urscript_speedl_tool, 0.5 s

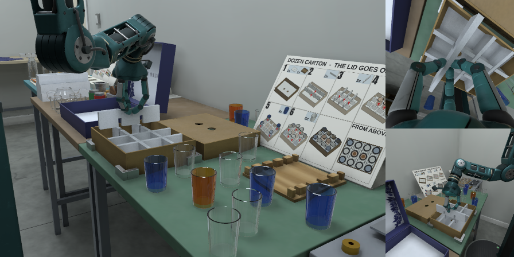R -182 242 1031, -4 100 7, 54 8 -84, 8, tips 0 -17 153, 9 5 151, -9 5 150. Base. Camera 363, 0 28 96, 100 0 0

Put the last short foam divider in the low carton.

speedl(in_tool([0.001, 0.001, 0.013, 0.02, 0.01, 0.00]), a=5)
rq_move(255)
set_thumb([0.000, -0.002, 0.002])
set_index([0.002, 0.000, 0.000])
set_middle([0.000, 0.002, 0.000])
set_base([0.000, 0.000, 0.000])
